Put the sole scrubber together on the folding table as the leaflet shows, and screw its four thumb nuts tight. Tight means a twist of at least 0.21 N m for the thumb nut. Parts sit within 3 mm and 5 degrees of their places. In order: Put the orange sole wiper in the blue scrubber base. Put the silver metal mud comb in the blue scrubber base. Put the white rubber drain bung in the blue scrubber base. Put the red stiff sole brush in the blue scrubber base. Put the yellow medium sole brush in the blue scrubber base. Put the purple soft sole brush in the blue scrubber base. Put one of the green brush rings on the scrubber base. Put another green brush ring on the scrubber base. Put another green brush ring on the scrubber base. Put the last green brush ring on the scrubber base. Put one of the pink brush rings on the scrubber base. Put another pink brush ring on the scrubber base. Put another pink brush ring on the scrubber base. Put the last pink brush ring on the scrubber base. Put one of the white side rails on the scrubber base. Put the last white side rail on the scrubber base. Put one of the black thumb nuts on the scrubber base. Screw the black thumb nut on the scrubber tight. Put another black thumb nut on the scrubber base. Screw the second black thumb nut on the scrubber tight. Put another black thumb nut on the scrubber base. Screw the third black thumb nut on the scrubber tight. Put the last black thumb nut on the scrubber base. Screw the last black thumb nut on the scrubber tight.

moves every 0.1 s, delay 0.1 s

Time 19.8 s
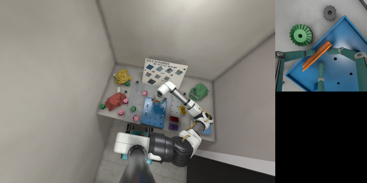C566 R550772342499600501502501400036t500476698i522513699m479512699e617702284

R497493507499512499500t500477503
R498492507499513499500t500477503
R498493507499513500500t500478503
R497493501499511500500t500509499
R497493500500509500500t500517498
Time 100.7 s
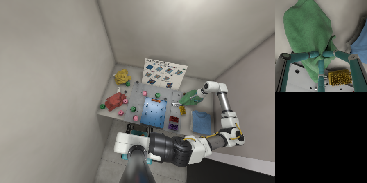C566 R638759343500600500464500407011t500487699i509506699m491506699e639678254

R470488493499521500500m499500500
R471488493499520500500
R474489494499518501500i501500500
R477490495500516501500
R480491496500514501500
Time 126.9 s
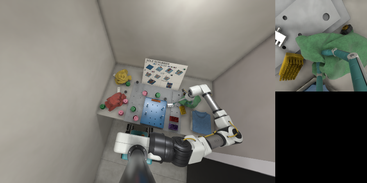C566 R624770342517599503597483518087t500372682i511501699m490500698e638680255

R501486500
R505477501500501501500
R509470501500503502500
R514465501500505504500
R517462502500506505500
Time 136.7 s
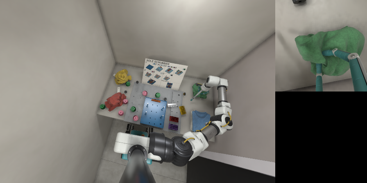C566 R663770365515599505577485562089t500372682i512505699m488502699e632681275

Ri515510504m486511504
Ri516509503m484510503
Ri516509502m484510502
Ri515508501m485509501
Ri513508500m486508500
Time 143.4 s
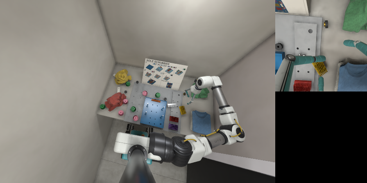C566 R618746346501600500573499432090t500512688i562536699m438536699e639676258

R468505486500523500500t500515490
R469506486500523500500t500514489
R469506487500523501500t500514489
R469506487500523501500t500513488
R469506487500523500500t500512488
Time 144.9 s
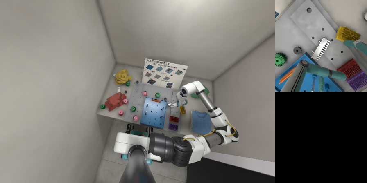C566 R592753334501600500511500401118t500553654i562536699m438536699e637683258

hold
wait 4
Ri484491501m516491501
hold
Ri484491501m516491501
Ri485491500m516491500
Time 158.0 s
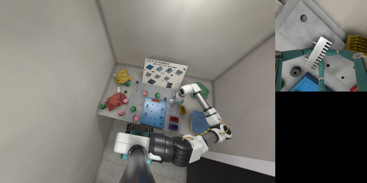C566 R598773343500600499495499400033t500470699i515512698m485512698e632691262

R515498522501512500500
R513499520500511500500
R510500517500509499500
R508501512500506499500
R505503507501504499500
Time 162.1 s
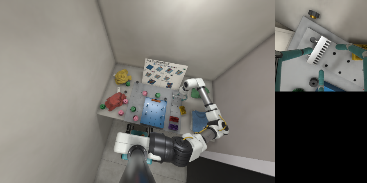C566 R606767353500600499477499403076t500471699i545526700m456526700e631691268

Rt500510498i509505500m491505500
Rt500510497i509505499m491505499
Rt500510497i509505499m491505499
Rt500510497i508505499m491505499
Rt500510497i506503500
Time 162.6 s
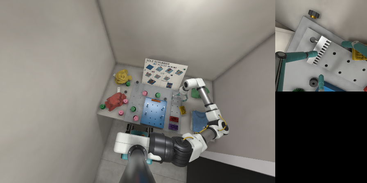C566 R606767353500600499477499403086t500487694i559534700m441534700e631691268

Rt500509496
Rt500509496
Rt500509496
Rt500509496
R499498499501500500500t500509496
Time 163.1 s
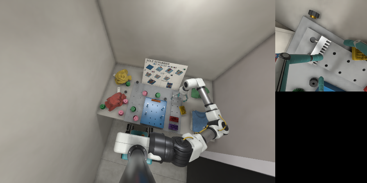C566 R606767353500600499477499403083t500501689i562536700m438536699e631691268

R499497500504500499500t500509495
R499496500508500498500t500509495
R499494500511500497500t500508495
R499493500514500497500t500508495
R499493501517500496500t500508495
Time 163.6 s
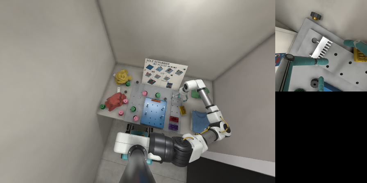C566 R606766354502600508478508403092t500515681i562536700m438536699e632690264

R499493501518500496500t500508494
R499492500519500496500t500508494
R498492501519500496500t500508494
R499492501520499496500t500507495
R498493501520499495500t500506496
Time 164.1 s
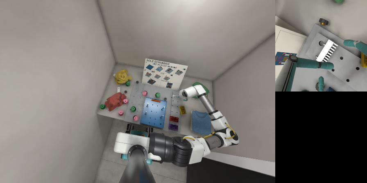C566 R607763357509593535479536409102t500529671i562536700m438536699e638685251

R498494501520499495500t500506496
R498496499519500496500t500505496
R497498497519500496500t500505497
R497501494519500496500t500505497
R496503491520500495500t500505497
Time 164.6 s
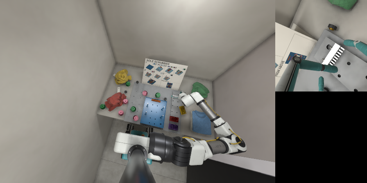C566 R607762358514581556482558421107t500537666i562536700m438536699e640681243

R495504491517500496500t500505497
R496502492513500497500t500505497
R497501495509499498500t500505497
R496500497507499499500t500505496
R485500503506497500500t500505496e493520488
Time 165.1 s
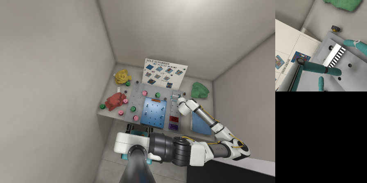C566 R606762357517568571485573434113t500545661i562536700m438536699e641679237

R480499506506497500500t500505496e483543477
R488500502506499500500t500505496e473559460
R506501493506502498500t500504497e461566443
R514502488507503497500t500503498e444575432
R513503487509503496500e430576433
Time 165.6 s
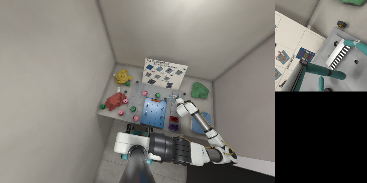C566 R603762358516561577487579440118t500553655i562536700m438536699e629702222

R509504489510502496500e426568442
R505504491511502496500e430554455
R502503493510502497500e442539466
R500502494508501497500e458525476
R500501496506501498500
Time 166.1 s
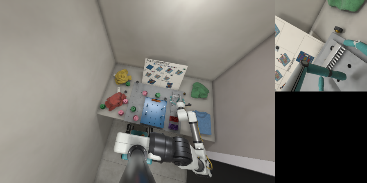C566 R606763355520550584489586451118t500553654i562536700m438536699e604723205

hold
hold
hold
hold
hold
hold
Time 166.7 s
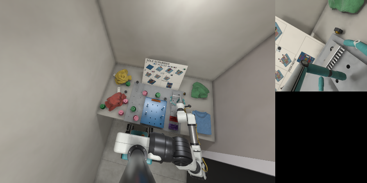C566 R606763355521548585490588453118t500553654i562536700m438536699e600725203

R497499500
R497499501
hold
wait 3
R500500501e500500500
R501502502e497502501
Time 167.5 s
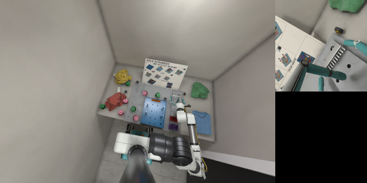C566 R606763355521548585490588453118t500553654i562536700m438536699e600725203

R501504504e494505503
R501505506e493506504
R502507507e493507505
R502507507e493507506
R502505506e493507505
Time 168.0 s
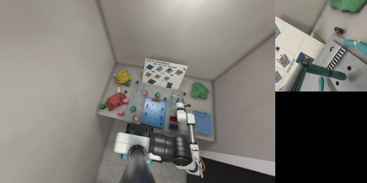C566 R607765357521548586490588454118t500553654i562536700m438536699e597728204

R501502506
R500500505e494506505
R500500504e493505504
hold
R499499501
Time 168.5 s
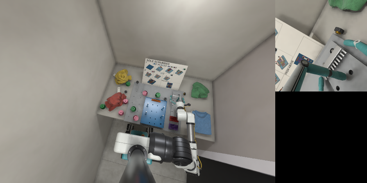C566 R608767359521548585490588453118t500553654i562536700m438536699e593731207

hold
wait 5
R500498499
hold
hold
hold
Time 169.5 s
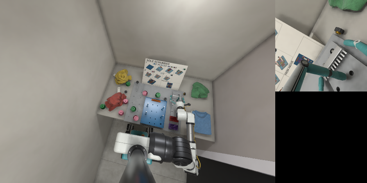C566 R608767360521548585490588453118t500553654i562536700m438536699e593731207

R499501499e498501499
R498503499
Re495503499
hold
R499500500
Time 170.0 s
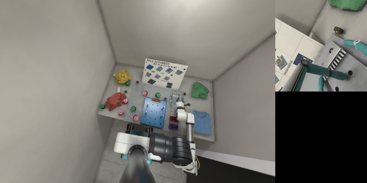C566 R608768359521548586490588454118t500553654i562536700m438536699e591732207

hold
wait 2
R498499501e499501501
R498499502e495503502
R498499502
hold
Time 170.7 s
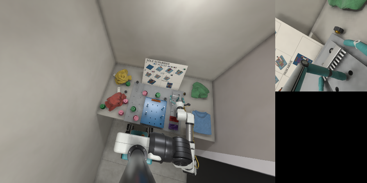C566 R608768360521548585490588453118t500553654i562536700m438536699e590733207

hold
hold
Ri491495500m511493500
Ri488493501m512493501
Ri489494500m511493500
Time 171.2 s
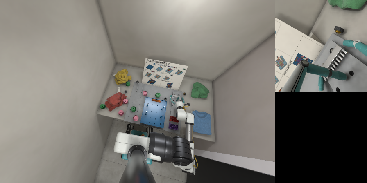C566 R608768360521548585490588453106t500553654i555532700m446531700e589734208

Ri493496500m506496500
Ri491496499m509495499
Ri489496499m512495499
Ri487496499m515496499
Ri484496500m517497500
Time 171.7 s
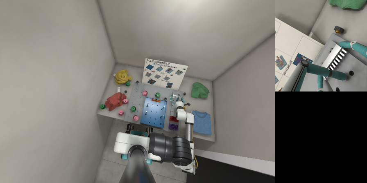C566 R608768360521548585490588453102t500553654i553529699m449527699e588734208

Ri481496500m519499500
Ri480497500m520501500
hold
hold
R499495500e500500500
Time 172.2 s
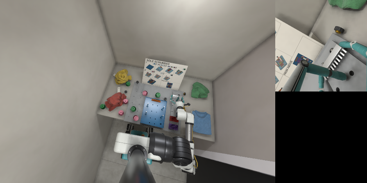C566 R608768360521548586490588454102t500553654i553529700m449530700e588734208

R499492500e497502500
R499489500e494503500
R499488499e493503500
R499490499
hold
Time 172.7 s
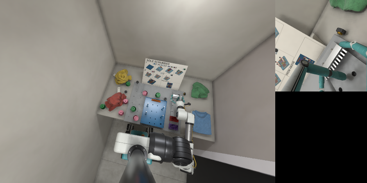C566 R608765360521548585490588453103t500553654i553529700m449531700e586735208

hold
hold
hold
R498494498498500501500
R497488497495500501500
R496481495491500502500
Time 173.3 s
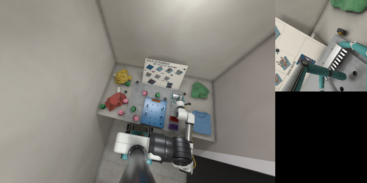C566 R607764360520549585489587452103t500553654i553529700m449531700e586735208

R495476494488500502500
R495471493486500503500
R495467493484500504500
R494465492483500504500
R494464492482500504500
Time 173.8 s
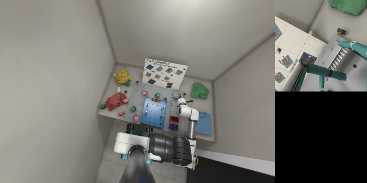C566 R606755357518563575486578438103t500554654i553529700m449531700e591735214

R493465491482500504500
R493466490482500504500
R490470487482500504500
R486474484482500504500e531481542
R479480480482500504500e536473536
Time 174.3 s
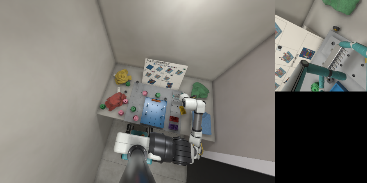C566 R603744352514580558482560422103t500554654i553529700m449531700e602731232

R476484478482500504500e541466531
R473488475482500504500e540463529
R473489475482500504500e536463528
R472490474482500504500e531464528
R472491474481500504500e526465528
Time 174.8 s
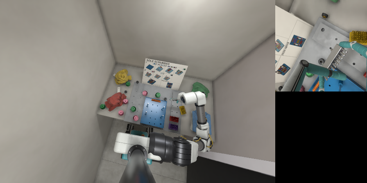C566 R591739340509593535479536409103t500554654i553529700m449531700e619716247

R471492473481500504500e521468527
R472494474482500504500e517471527
R472494475482500505500e517469525
R472494476482500505500e517466525
R472493475482500505500e516464524
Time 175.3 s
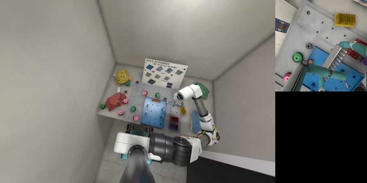C566 R580737328504599510478511403102t500554654i552529700m449531700e626704259

R471494474482500504500e512467523
R469496472482500504500e508474522
R466498471482501504500e503481522
R462502471483501504500e498490521
R459504471484500504500e494494521
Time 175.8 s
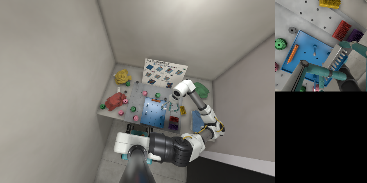C566 R567736316498599486477486404102t500554654i552529700m449531700e628694270

R457506471485500504500e493496521
R456506471486500504500e493494521
R457507472486500504500e493494521
R457508472486500504500e492493521
R457510473486500503500e491494522
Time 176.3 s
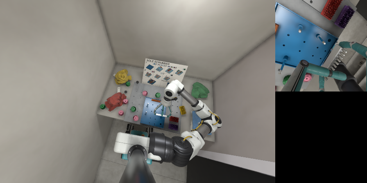C566 R550739303493594467478466408102t500554654i552528700m449531700e624693280

R458514474487500503500e490495522
R464524479489501503500e492495516
R473534483492501502500e495501508
R485543489495501502500
R493548493
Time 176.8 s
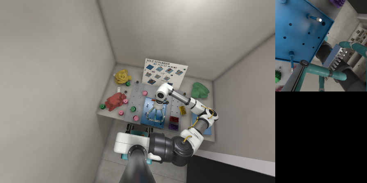C566 R537749294490588454479453414102t500554654i552528700m449531700e621692287

R498547497499500501500
R500543498
R499536499
R499530499
R499523499
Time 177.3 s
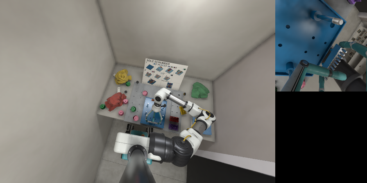C566 R536765293490587452480451415102t500554654i552528700m449531700e620697284

R499516499
R499509500
R499504499
hold
hold
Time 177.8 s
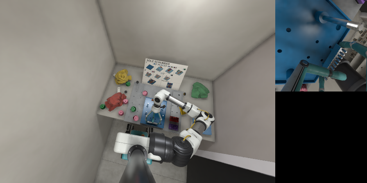C566 R536771293490587453480452415102t500554654i552528700m449531700e619700283

hold
R500501499
R500502498
R501504498500501500500
R500505497
R500504498500502500500
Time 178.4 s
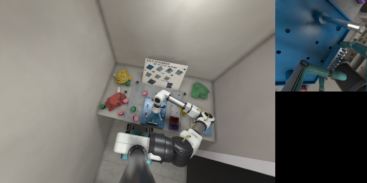C566 R537772293489587453479452415102t500554654i552528700m449531700e619700282

R499503498
R499502499
hold
hold
hold
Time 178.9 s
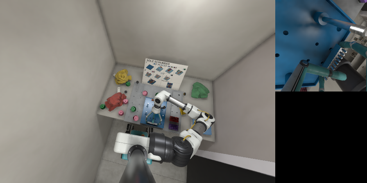C566 R537773293488587453478451415102t500554654i552528700m449531700e619700281

R500499500
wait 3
R500500500
R500501499
R500502499
R499502499
hold
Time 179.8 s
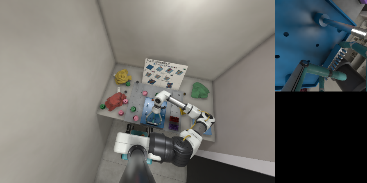C566 R537774293488587453478451415102t500554654i552528700m449531700e620700281

hold
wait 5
R500499499
hold
hold
R499501499
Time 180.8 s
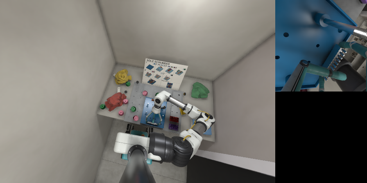C566 R537775293488587453478452415102t500554654i552528700m449532700e620700281

Ri496500500
R499502499i493499499
R499502499i490499499
R500503499i487500499m515496500
Ri483499500m512496500
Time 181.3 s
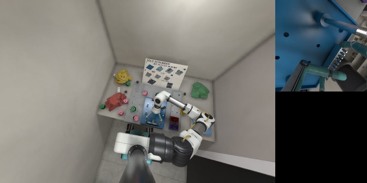C566 R537775293488587453478451415103t500554654i553529699m450532700e620701281

R500503500i480499500m510496500
R500502500
hold
hold
R498502499
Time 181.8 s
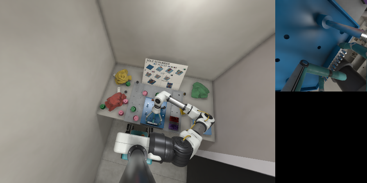C566 R538776293488587453478451415103t500554654i550530699m446532700e619701281

R498503498
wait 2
R498501498
R498499499
R498497498
R498496498
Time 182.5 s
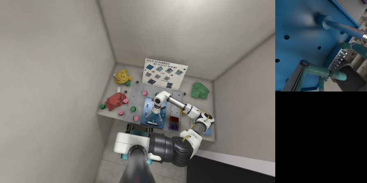C566 R537776293488587452478451416103t500554654i550530699m447532700e619701281

R498496498
R498495499
R498496499
hold
hold
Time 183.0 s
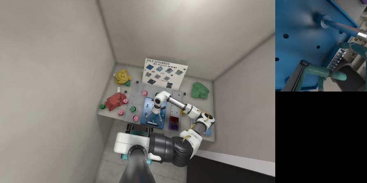C566 R537776293489588453478452415102t500554654i550528700m446530700e619701281

Ri513508499m490506500
Ri516510498m487508499
Ri516510498m484510498
Ri510505499m493504499
Ri500500501m502499500
Ri497498501m506497501
